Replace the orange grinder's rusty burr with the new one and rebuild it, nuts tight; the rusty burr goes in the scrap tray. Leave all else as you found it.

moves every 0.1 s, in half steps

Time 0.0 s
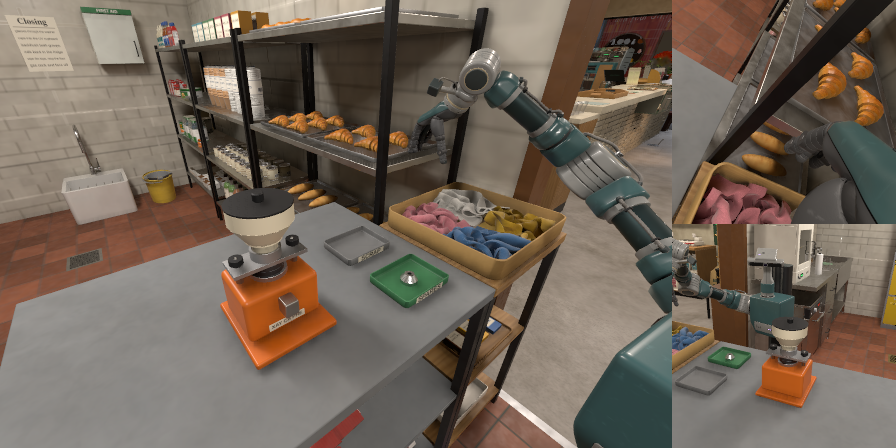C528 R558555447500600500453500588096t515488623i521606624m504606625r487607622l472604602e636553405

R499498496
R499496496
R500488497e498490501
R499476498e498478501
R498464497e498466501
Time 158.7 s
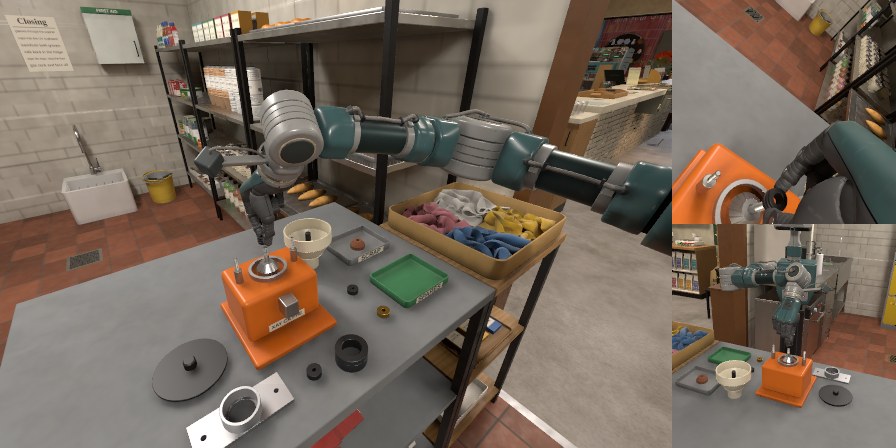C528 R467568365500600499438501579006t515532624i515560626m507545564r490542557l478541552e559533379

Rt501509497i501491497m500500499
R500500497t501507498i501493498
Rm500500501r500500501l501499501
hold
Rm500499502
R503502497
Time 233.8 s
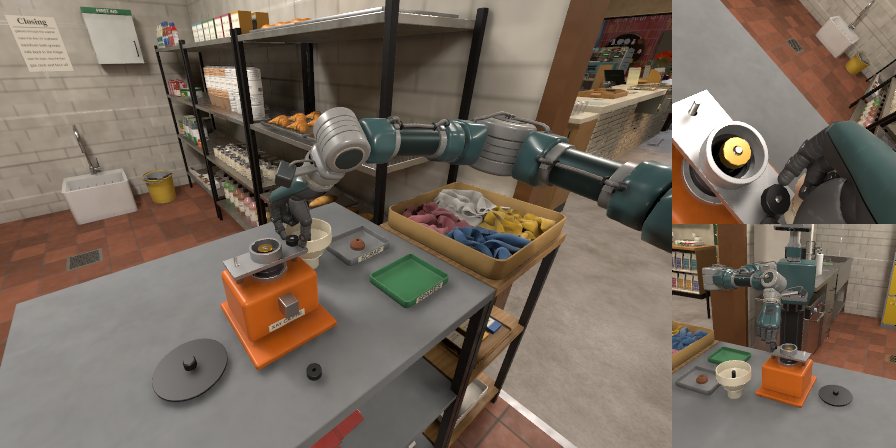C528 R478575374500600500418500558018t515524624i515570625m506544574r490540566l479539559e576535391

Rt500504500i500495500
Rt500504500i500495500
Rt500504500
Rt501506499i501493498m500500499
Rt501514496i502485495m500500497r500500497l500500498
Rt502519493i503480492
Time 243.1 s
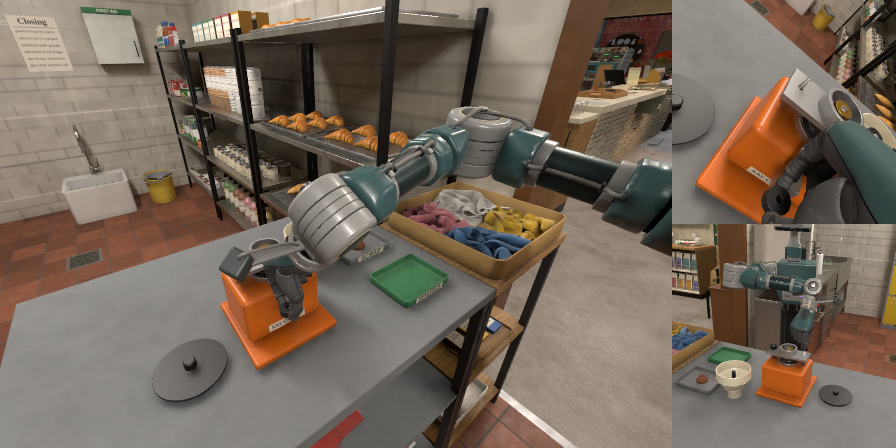C528 R479583340501600500439500579010t515529624i515563625m507545563r490542556l478542551e556529376

R431430549
R428438552
R428448552
R432462551e475488468
R451482536
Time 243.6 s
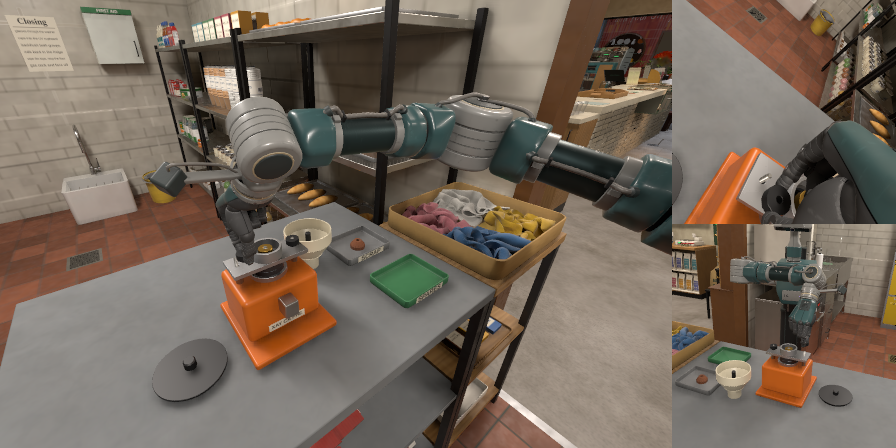C528 R460568354501600499439501579010t515529624i515563625m507545563r490542556l478542551e552524369

R470500521
R487508507
hold
hold
hold
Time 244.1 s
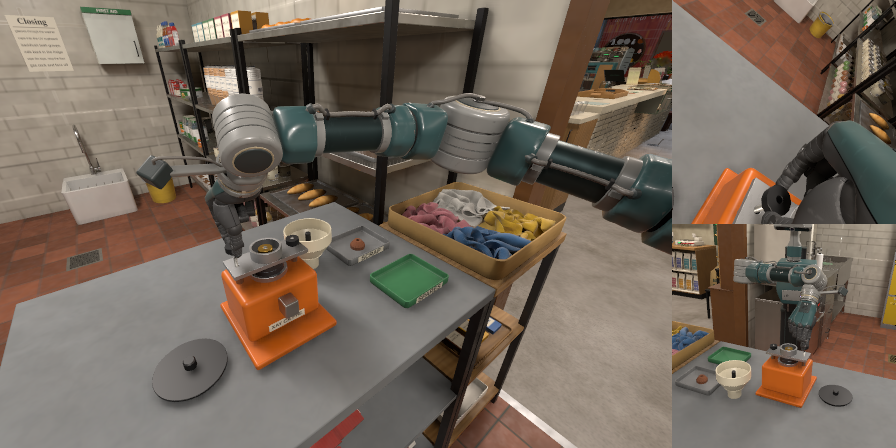C528 R456568357501600500439500579010t515529624i515563625m507545563r490542556l478542551e550525367

R501500499
R503504497
R504508496
R503510494
R502510496
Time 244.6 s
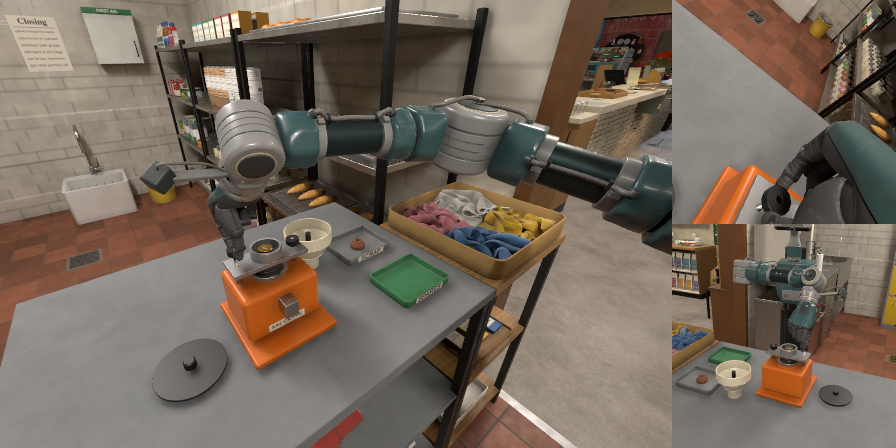C528 R456570356500600500439500579010t515529624i515563625m507545563r490542556l478542551e550526367

R500510497
R500510497
R501512499
R500510497
R501510499
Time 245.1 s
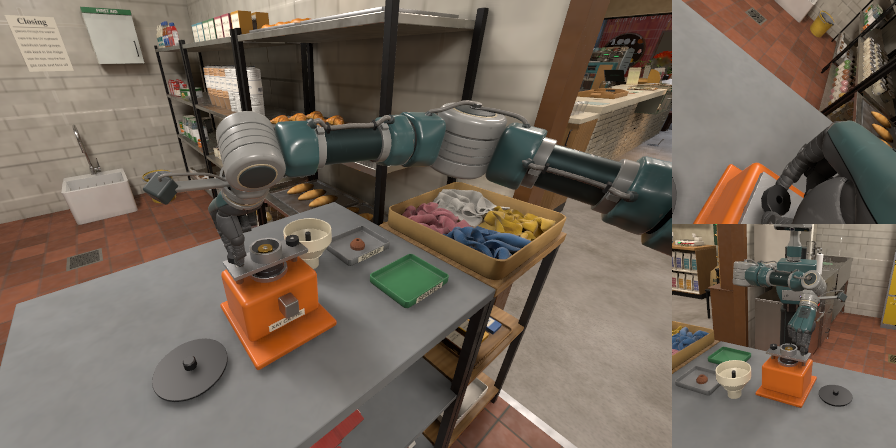C528 R456573356500600500439500579010t515529624i515563625m507545563r490542556l478542551e550527368

R502510496
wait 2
Rt500512497i502487496
Rt500504499i501496499
Rt500499500i500501500
Rt500499500i500501500
Rt500498500i500501500
R501500499t500498500i500502500
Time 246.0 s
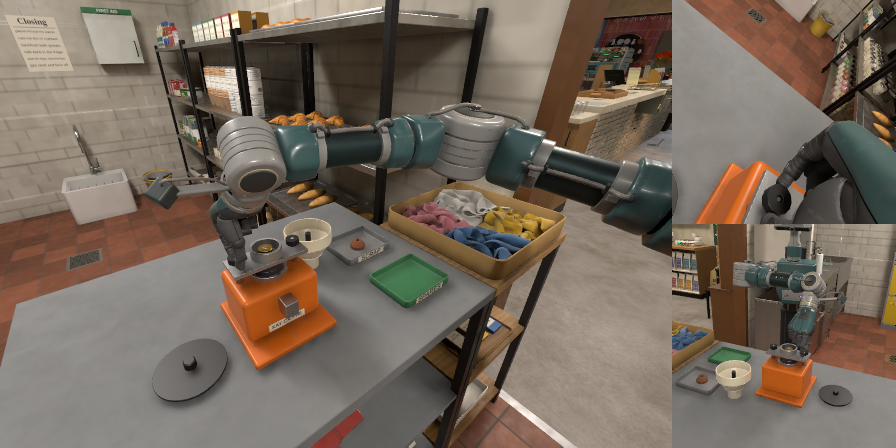C528 R456574356500600500439500579014t516527624i515566625m507545563r490542556l478542551e550528368

Rt500496500i500504500
Rt500497500
Rm500499505r500500503l500499504
Rm500499506r500499504l500499503
Rm500500506r500500505l501498506
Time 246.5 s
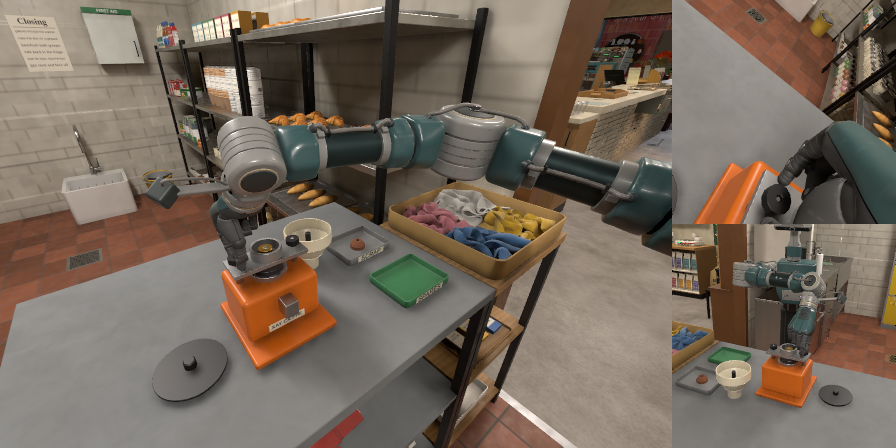C528 R456574356500600500439500579018t515524624i515570625m507544568r490542559l478541554e550528368

Rm500500506r500500504l500500503
R499498493m500500502r500500503l500500503
R498498472m500500502l500500502
R497498453m499500502r500500502
R508498473m499499503
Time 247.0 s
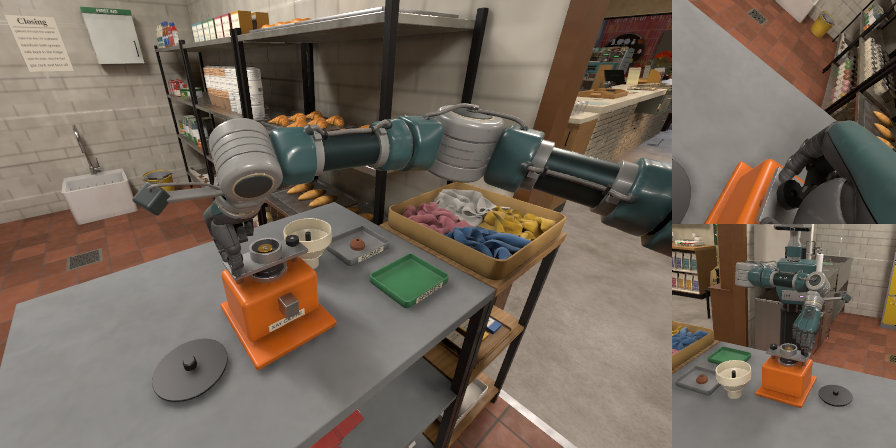C528 R455574351500600500439500579020t515524624i515574626m506544572r490542564l478540558e548528366

R524500508m500500502r500500502l500500501
R539500526i500495499m500500501r500499501e527496535
R542500532i499492498e530494535
R513498543i499488498r500499501l501499501
R473498550i500491499
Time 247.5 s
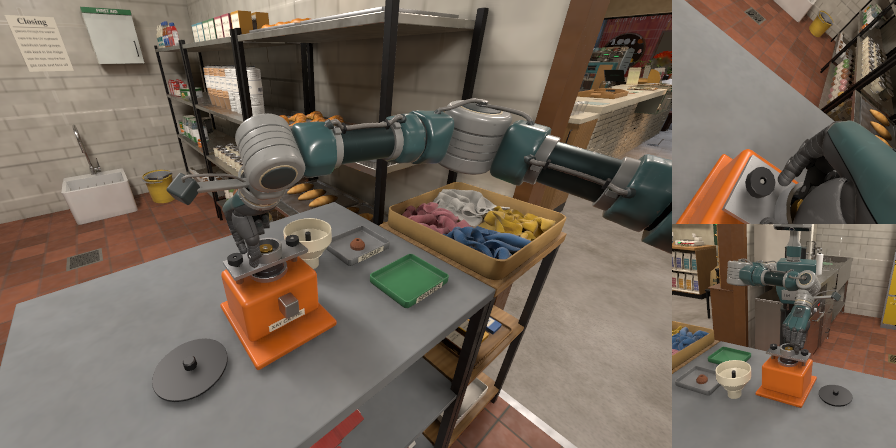C528 R460573360500600500439500579018t515523624i515569625m506544574r490541565l479539559e554527372

R456502523i500499500
R459502486i500502501
R465500470
R467500465
R491500450t512508501
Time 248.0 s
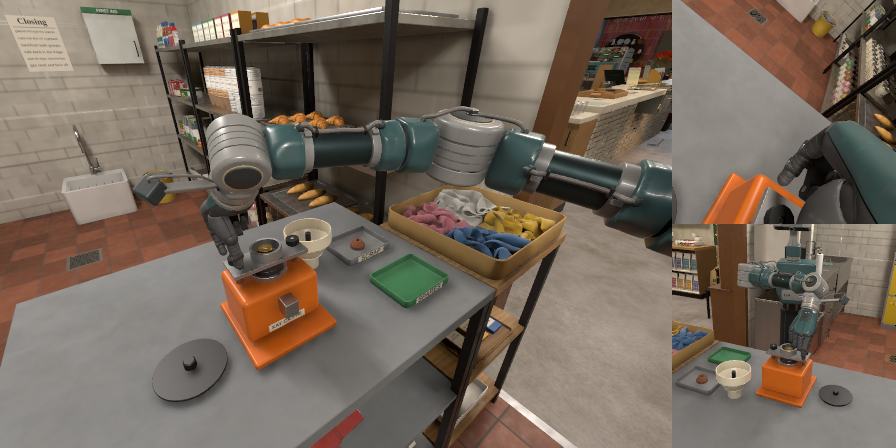C528 R451574356501600500439501579025t512517625i515570626m506544574r490541566l479539560e547529364

R525500445t511512500e507492507
R544498474t503504500e519488526
R544498511t499500500e526492533
R539498526
R542500532t498499500
